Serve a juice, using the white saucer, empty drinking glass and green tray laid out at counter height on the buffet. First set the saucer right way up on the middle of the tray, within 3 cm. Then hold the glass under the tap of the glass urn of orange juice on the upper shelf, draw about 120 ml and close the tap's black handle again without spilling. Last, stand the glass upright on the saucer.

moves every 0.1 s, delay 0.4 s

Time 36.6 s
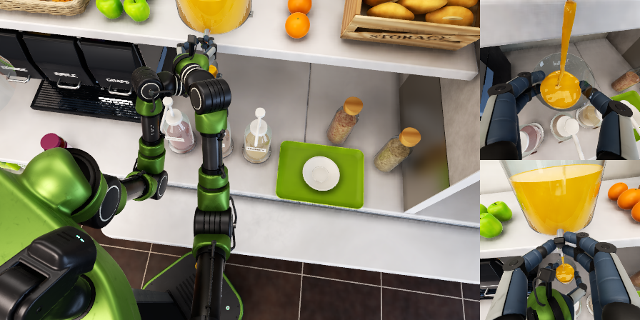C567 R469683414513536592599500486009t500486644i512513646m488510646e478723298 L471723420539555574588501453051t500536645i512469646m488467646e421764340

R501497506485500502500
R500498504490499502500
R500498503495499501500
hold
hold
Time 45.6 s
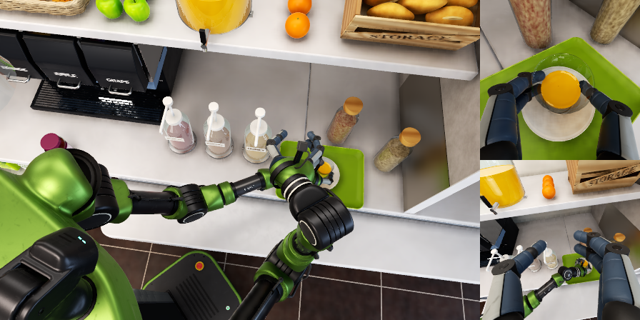C567 R528673337520542589598500478042t500470646i512529647m488529646e526735273 L578812372560560554567500426051t500536645i512470646m488467646e455760321

L498503500t500469491m500525493
L498504499
L499504499
L499503499
L499498499
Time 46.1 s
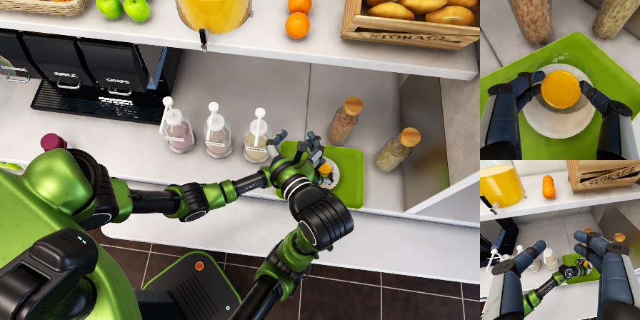C567 R528673337520542589598500478042t500470645i512529647m488529646e526735273 L577812372556565551567501426051t500536645i512470646m488467646e456759322

hold
hold
L499498499
hold
hold
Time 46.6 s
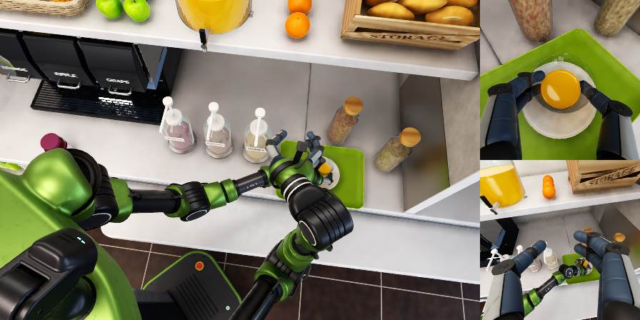C567 R528673337520542589598500478042t500470646i512529647m488529646e526735273 L577814373556566550567501426051t500536645i512469646m488467646e457758323

L499499499t500474493i500520495m500522494
Lt500489498i500509498m500509498
Lt500501500i500499500m500499500
Lt500502500i500498500m500498500
Lt500503500i500497500m500497500
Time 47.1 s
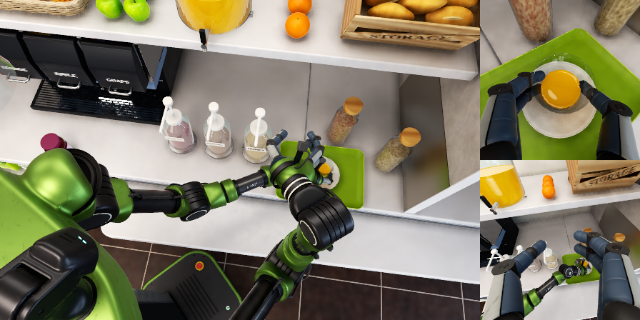C567 R528673337520542589598500478042t500470646i512529647m488529646e526735273 L577813372555566550567501426051t500536645i512469646m488467646e457758323

Lt500503500i500497500m500497500
Lt500510500i500487500m500489500
Lt500517500i500480500m500482500
Li500481500m500483500
Li500488500m500489500
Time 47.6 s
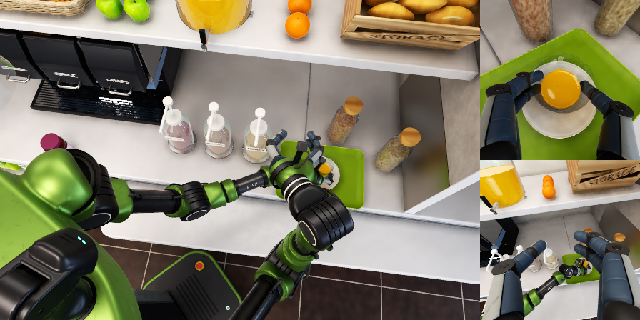C567 R528673337520542589598500478042t500470646i512529647m488529646e526735273 L577814373555566550567501426056t500539645i512467646m488464646e457758323

hold
hold
hold
hold
hold
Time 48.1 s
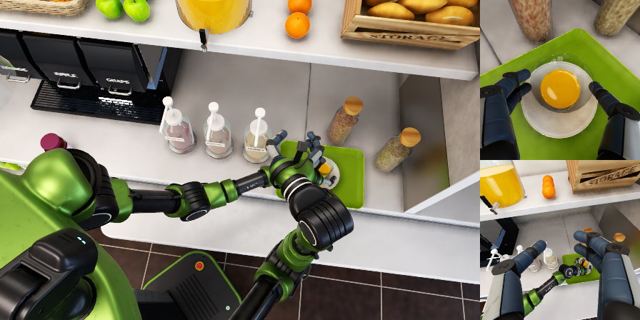C567 R528673337520542589598500478042t500470645i512529647m488529646e526735273 L577813372555566550567501426092t500555645i512446646m488446646e457758323

hold
L498498499
L495495496
L491490493
L486483487
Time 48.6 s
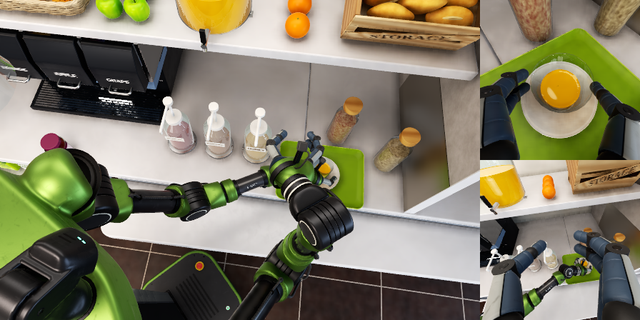C567 R528673337520542589598500478042t500470645i512529647m488529646e526735273 L577814372555566550567501426094t500556645i512445646m488445646e457758323

L481477482
L476470478
L473465475
L470460473
L469456472
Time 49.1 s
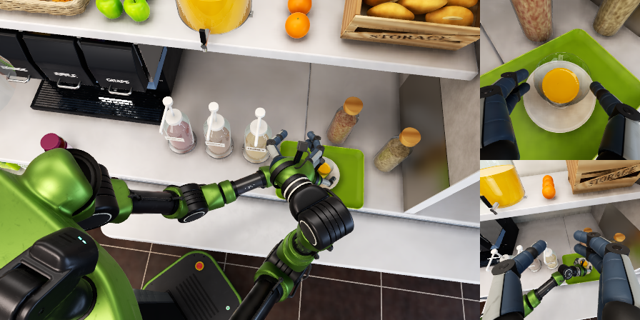C567 R528673337520542589598500478042t500470646i512529647m488529646e526735273 L576811371555566550567501426094t500556645i512445646m488445646e454760321

L472461475
L478468480
L486480487
hold
hold
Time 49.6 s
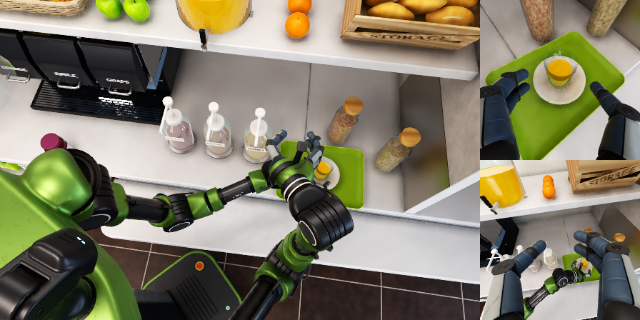C567 R528673337520542589598500478042t500470645i512529647m488529646e526735273 L566798362555566550567501425094t500556645i512445646m488445646e442767315

hold
hold
hold
hold
hold
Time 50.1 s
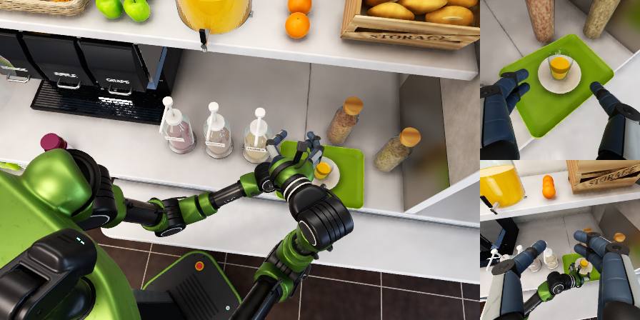C567 R528673337520542589598500478042t500470646i512529647m488529646e526735273 L560790357555566550567501426094t500556645i512445646m488445646e437768312

hold
hold
hold
hold
hold
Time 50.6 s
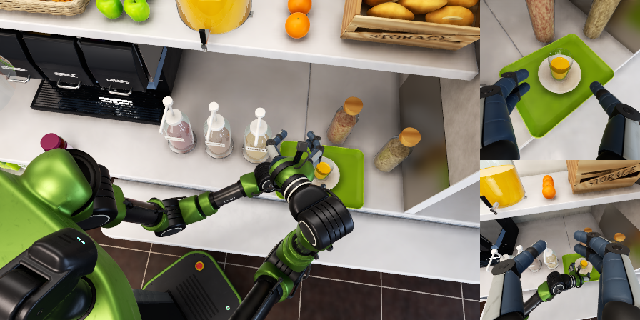C567 R528673337520542589598500478042t500470645i512529647m488529646e526735273 L560790357555566550567501426094t500556645i512445646m488445646e437769312

hold
hold
hold
hold
hold
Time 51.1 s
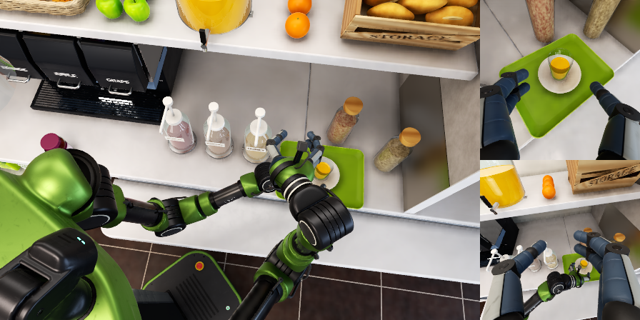C567 R528673337520542589598500478042t500470646i512529647m488529646e526735273 L560790357555566550567501426094t500556645i512445646m488445646e437769312

hold
hold
hold
hold
hold
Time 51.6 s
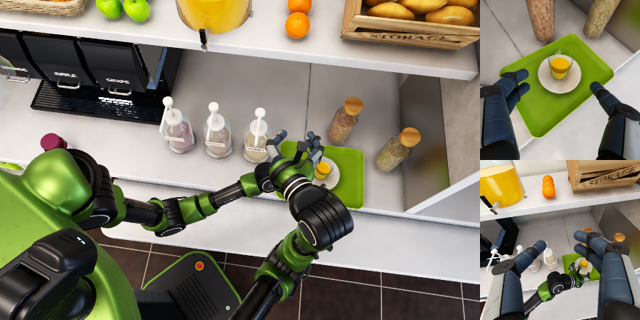C567 R528673337520542589598500478042t500470645i512529647m488529646e526735273 L560790357555566550567501426094t500556645i512445646m488445646e437769312

done
